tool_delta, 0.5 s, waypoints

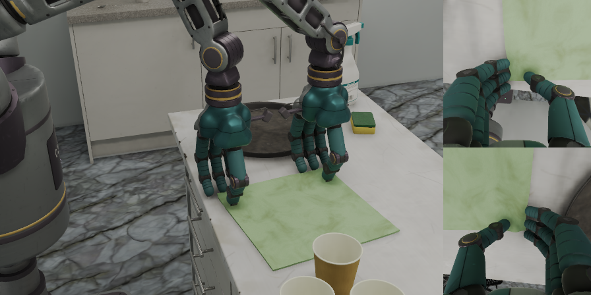R 240 754 1273, 1 100 -3, -39 3 92, 37, tips 0 -33 231, 37 32 234, 0 31 234, -37 31 234. L -6 754 1172, 1 100 -3, 39 -3 -92, 35, tips 0 32 232, 37 -30 234, 0 -31 234, -37 -31 234. Camera 783, -1 48 88, 100 3 0

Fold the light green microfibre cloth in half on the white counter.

R500489503499500501484t500507502i500491501m500491501r500490501 L500509502501500500486t500493500i500507500m500507500r500507500
